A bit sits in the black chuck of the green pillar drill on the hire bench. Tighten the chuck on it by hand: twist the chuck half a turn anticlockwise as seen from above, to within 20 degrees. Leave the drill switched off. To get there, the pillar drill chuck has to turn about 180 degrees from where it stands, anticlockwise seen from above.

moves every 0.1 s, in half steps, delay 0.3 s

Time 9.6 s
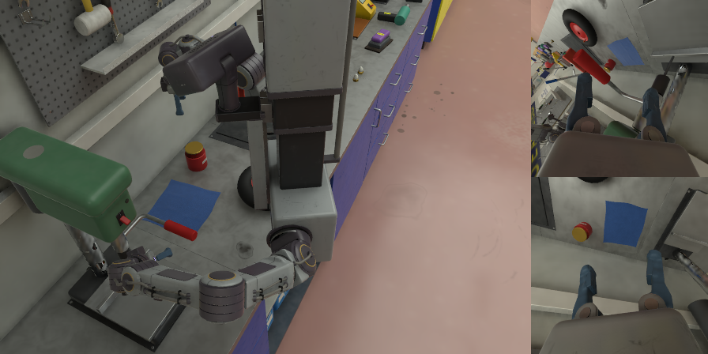C546 R422712540500600500506500400072e482662512 L416743414510570571408534480072e471688355

L431552474530528520500
L426554488534520519500
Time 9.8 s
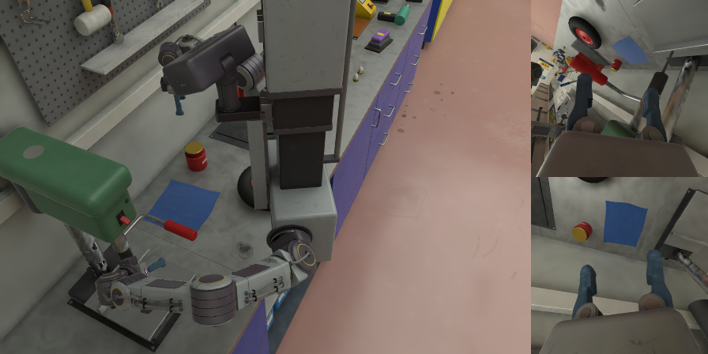C546 R422712540500600500506500400072e482662512 L410747410516565574404529496072e466693356

L427554502537512520500
L433552520542502516500
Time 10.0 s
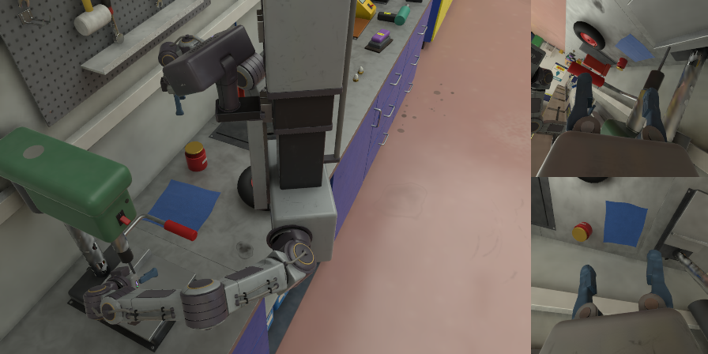C546 R422712540500600500506500400072e482662512 L405751406521560577403523508072e461700357

L440548537545494514500
L450542547546486508500
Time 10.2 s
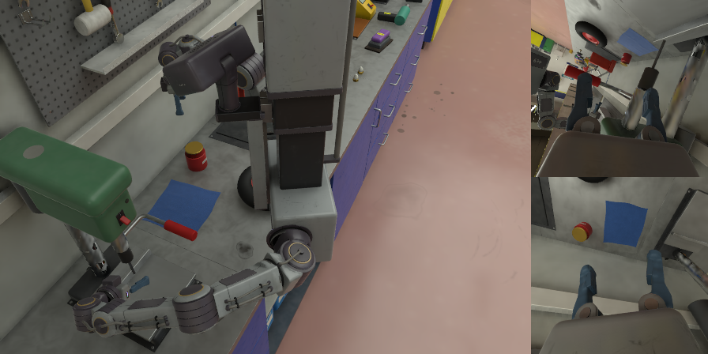C546 R422712540500600500506500400072e482662512 L398755405523553582403516517072e455709360

L458536554545482507500
L464530559545478504500
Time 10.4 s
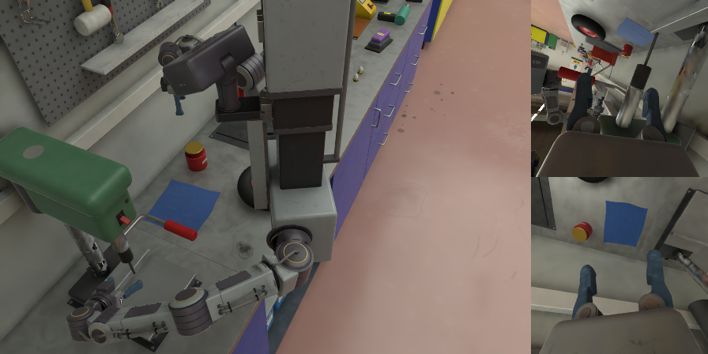C546 R422712540500600500506500400072e482662512 L393759407522544587402509520072e450721364

L469526563544478502500
L476520555537480500500
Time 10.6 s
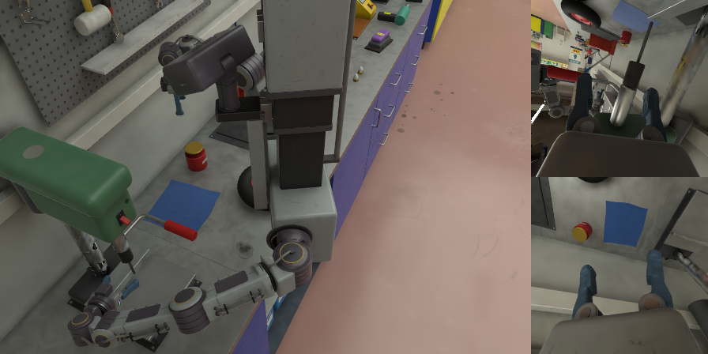C546 R422712540500600500506500400072e482662512 L389763411518533593402504517072e448731370

L482512543529484498500
L489506526
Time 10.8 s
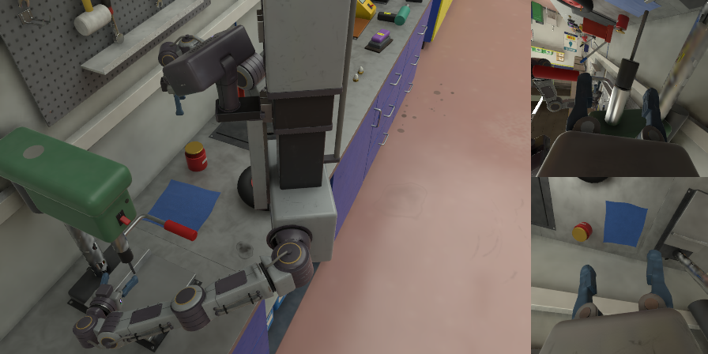C546 R422712540500600500506500400072e482662512 L386766416512521597401501512072e447738375

L495502514
L496500505503498500500
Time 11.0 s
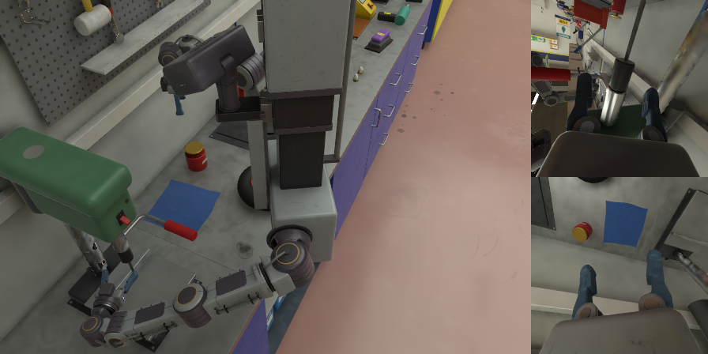C546 R422712540500600500506500400072e482662512 L384767421507510599400500507072e447743379

L498500501
hold
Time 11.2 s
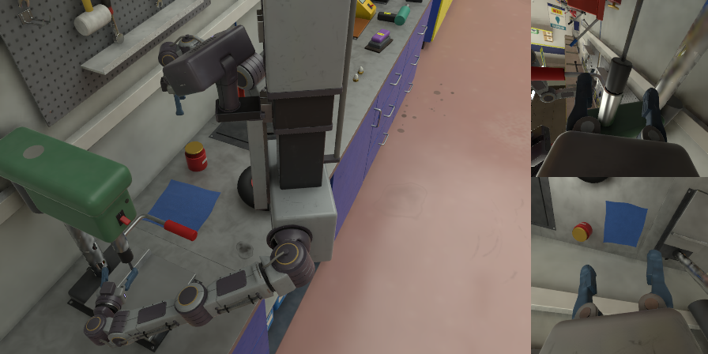C546 R422712540500600500506500400072e482662512 L383768423504506600400500504072e447745381

hold
L502502523512498499500
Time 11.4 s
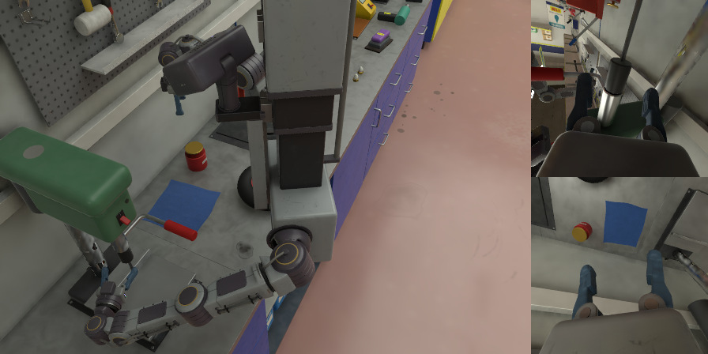C546 R422712540500600500506500400072e482662512 L383768423504505600400500504072e447745381

L502504546522496499494
L505504564530494500500
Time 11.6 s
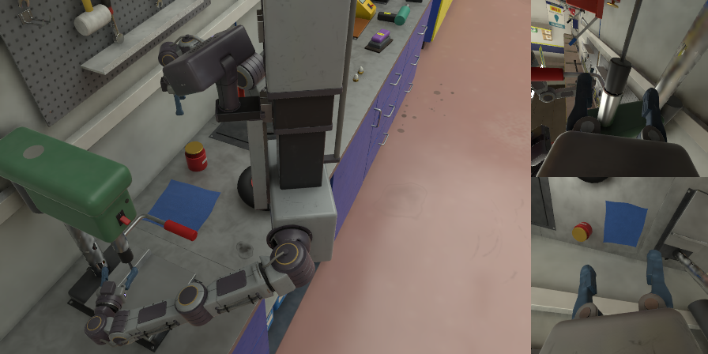C546 R422712540500600500506500400072e482662512 L383768423503505600400500503072e447745381

L503500565532494499486
L503496555529494498500
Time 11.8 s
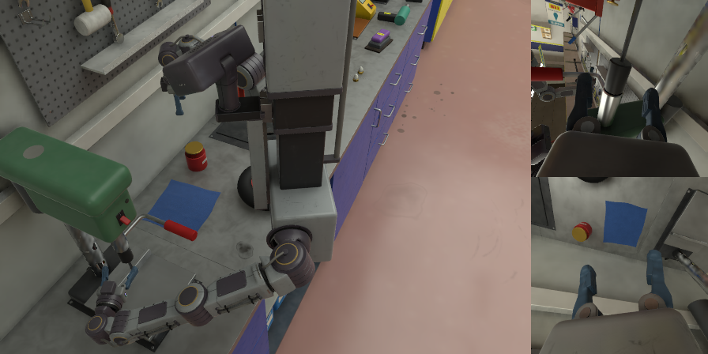C546 R422712540500600500506500400072e482662512 L383768424503504600400500503072e447746381

L502494546524494499492
L499494533
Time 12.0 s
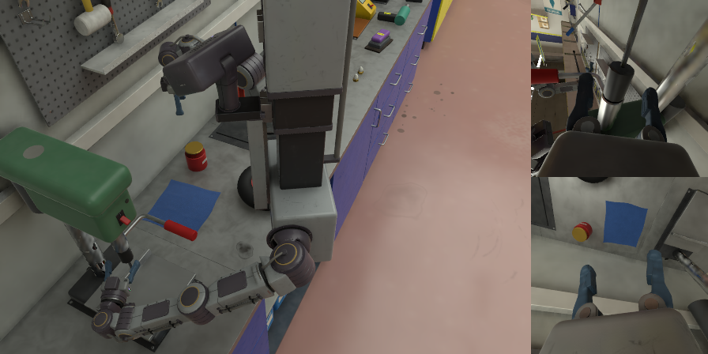C546 R422712540500600500506500400072e482662512 L384768429502495600400500502069e448748383

L500494523
L498496511
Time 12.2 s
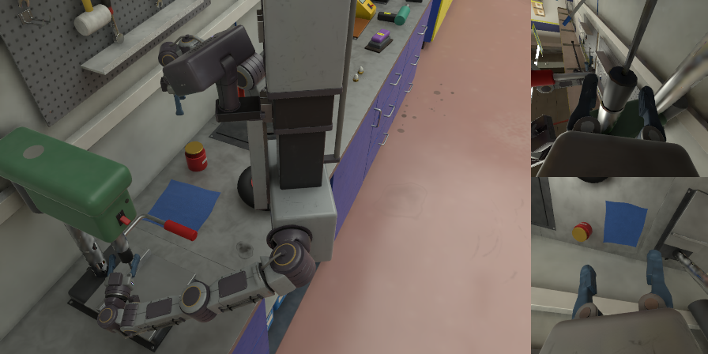C546 R422712540500600500506500400072e482662512 L384768435500484599400500500057e448751386

hold
hold
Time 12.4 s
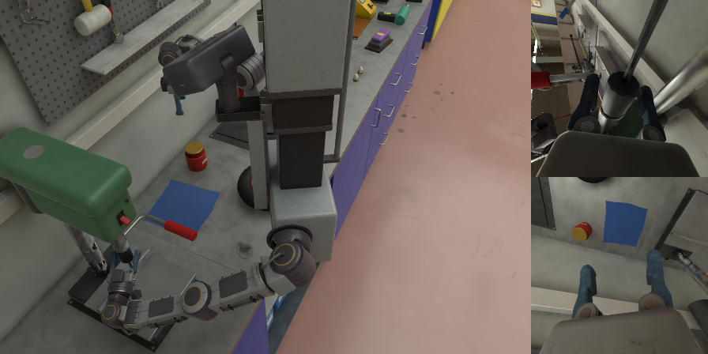C546 R422712540500600500506500400072e482662512 L384768438499480598400500499054e449753387

L500500500500500500460
L500500500500500500460
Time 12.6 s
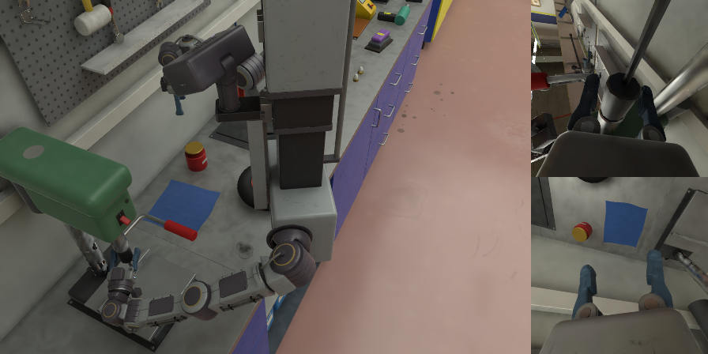C546 R422712540500600500506500400072e482662512 L384767439498480598400500498054e449753387

L500500500500500500460
L500500500500500500460
L500500500500500500460
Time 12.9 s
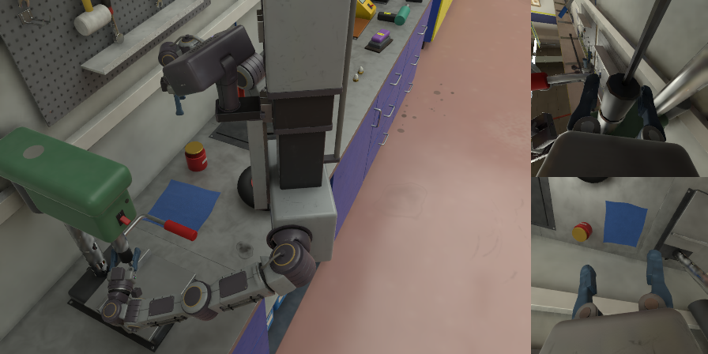C546 R422712540500600500506500400072e482662512 L384767439498480598400500498054e449753387

L500500500500502500463
hold
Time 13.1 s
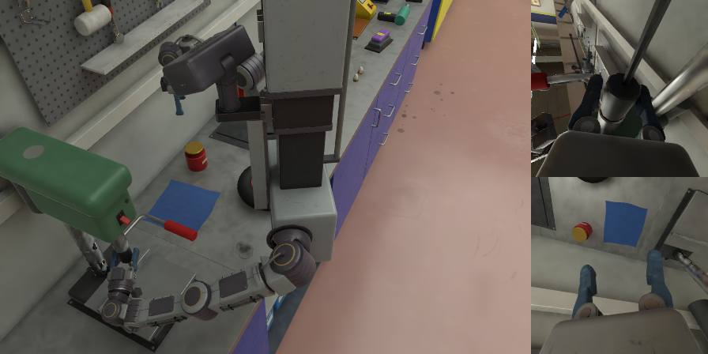C546 R422712540500600500506500400072e482662512 L384767439498480598400500498041e449753387

hold
hold
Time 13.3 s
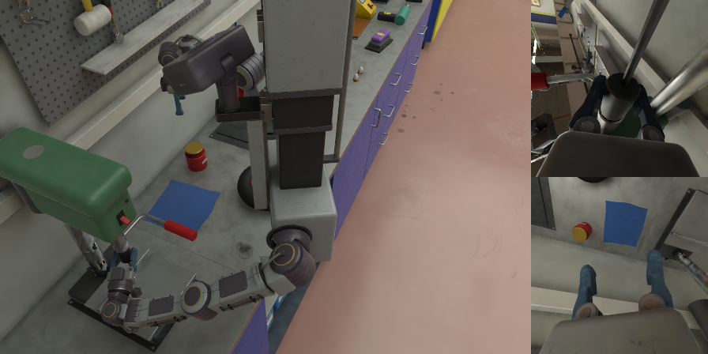C546 R422712540500600500506500400072e482662512 L384767439498480598400500498035e449753387

hold
hold
